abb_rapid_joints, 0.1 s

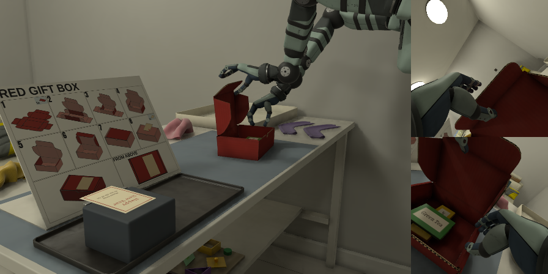R joints 100 28 36 97 5 23 -23, 552 -105 859, 1 38 -93, 100 2 2, 35, tips 13 15 104, 17 64 105, 4 61 104, -11 64 102. L joints 105 -4 44 92 49 70 6, 622 0 1004, 73 -4 -68, -68 4 -73, 60, tips 13 -7 106, 17 -80 107, 3 -79 105, -11 -81 102. Torso joints 785. Base. Camera 189 1193 1123, 39 -89 -23, -91 -41 1
T_ROB_R: MoveAbsJ [100.2,27.6,35.9,96.7,5.3,22.5,-23.2], vmax, fine, tool0;
T_ROB_R: g_MoveTo 35.2;
T_ROB_R: Set_thumb [12.5,14.8,104.2];
T_ROB_R: Set_index [17.5,63.7,105.5];
T_ROB_R: Set_middle [3.6,61.4,103.6];
T_ROB_R: Set_ring [-10.6,64.1,102.2];
T_ROB_L: MoveAbsJ [105.1,-3.8,44.1,91.9,49.0,70.4,6.1], vmax, fine, tool0;
T_ROB_L: g_MoveTo 60.0;
T_ROB_L: Set_thumb [12.8,-6.8,105.6];
T_ROB_L: Set_index [17.2,-79.8,106.9];
T_ROB_L: Set_middle [3.0,-79.1,105.3];
T_ROB_L: Set_ring [-10.8,-80.9,102.2];
Set_torso [784.7];
Set_base [0.0,0.0,0.0];

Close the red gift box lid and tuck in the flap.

T_ROB_R: MoveAbsJ [100.7,27.6,36.0,96.9,6.7,21.0,-22.1], vmax, fine, tool0;
T_ROB_R: g_MoveTo 45.1;
T_ROB_R: Set_thumb [12.6,14.7,104.2];
T_ROB_R: Set_index [17.2,64.1,105.6];
T_ROB_R: Set_middle [1.6,81.0,108.5];
T_ROB_L: MoveAbsJ [114.5,0.8,51.7,92.4,49.5,42.7,-1.9], vmax, fine, tool0;
T_ROB_L: g_MoveTo 67.0;
T_ROB_L: Set_thumb [12.8,1.2,104.6];
T_ROB_L: Set_index [18.2,-81.8,104.9];
T_ROB_L: Set_middle [3.0,-80.1,105.3];
T_ROB_L: Set_ring [-10.8,-79.9,102.2];
Set_torso [783.7];
Set_base [-0.1,0.0,0.0];
